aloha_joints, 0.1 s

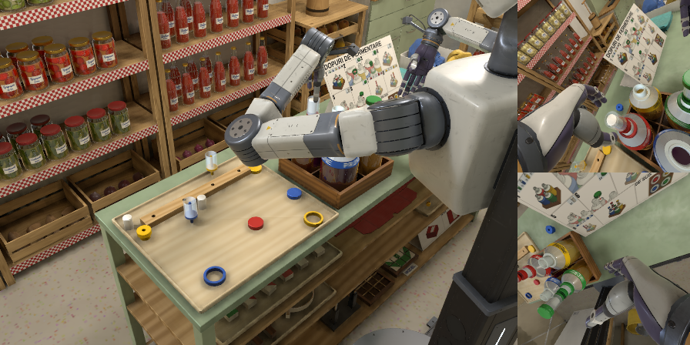R joints 72 41 -66 61 -73 98 -115, 576 -223 269, -58 75 -33, 37 -13 -92, 96, tips 15 -12 123, 21 106 124, 4 106 125, -13 107 122, -28 104 102. L joints 59 39 -49 112 50 -83 37, 568 125 304, 3 -5 -100, -94 34 -5, 63, tips 15 -8 124, 24 -86 125, 6 -86 125, -10 -40 66, -21 -39 60. Torso joints 766. Base. Camera -549 753 963, 74 -30 -61, -37 -93 0
[1.032, 0.686, -0.862, 1.962, 0.881, -1.457, 0.653, 0.66, 0.015, -0.008, 0.124, 0.024, -0.086, 0.125, 0.006, -0.086, 0.125, -0.010, -0.040, 0.066, -0.021, -0.039, 0.060, 1.259, 0.723, -1.149, 1.068, -1.271, 1.711, -2.007, 1.00, 0.015, -0.012, 0.123, 0.021, 0.106, 0.124, 0.004, 0.106, 0.125, -0.013, 0.107, 0.122, -0.028, 0.104, 0.102, 0.766, 0.000, 0.000, 0.000]

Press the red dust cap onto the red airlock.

[1.059, 0.703, -0.836, 1.979, 0.923, -1.491, 0.649, 0.66, 0.015, -0.007, 0.124, 0.024, -0.086, 0.125, 0.006, -0.086, 0.125, -0.010, -0.040, 0.065, -0.021, -0.039, 0.060, 1.259, 0.723, -1.150, 1.069, -1.272, 1.711, -2.006, 1.00, 0.015, -0.012, 0.123, 0.021, 0.106, 0.124, 0.004, 0.106, 0.125, -0.013, 0.107, 0.122, -0.028, 0.104, 0.102, 0.766, 0.000, 0.000, 0.000]
